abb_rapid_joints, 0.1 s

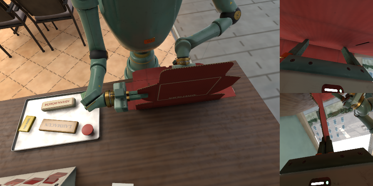R joints 15 5 12 94 129 -110 -36, 454 -132 975, 20 98 0, -98 20 8, 2. L joints 37 40 -87 119 7 -82 105, 400 105 818, 74 -17 -65, 22 97 0, 110. Torso joints 358. Base. Camera 729 -217 1482, -49 12 -86, 31 95 -5
T_ROB_R: MoveAbsJ [14.7,4.6,12.3,94.3,128.5,-110.4,-36.0], vmax, fine, tool0;
T_ROB_R: g_MoveTo 2.1;
T_ROB_L: MoveAbsJ [36.7,39.6,-86.6,118.8,7.2,-81.8,105.5], vmax, fine, tool0;
T_ROB_L: g_MoveTo 110.0;
Set_torso [357.9];
Set_base [0.0,0.0,0.0];

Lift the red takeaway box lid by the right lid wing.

T_ROB_R: MoveAbsJ [14.2,4.3,11.9,95.0,128.9,-111.1,-37.5], vmax, fine, tool0;
T_ROB_R: g_MoveTo 0.0;
T_ROB_L: MoveAbsJ [36.8,39.4,-86.9,117.7,8.1,-81.0,105.2], vmax, fine, tool0;
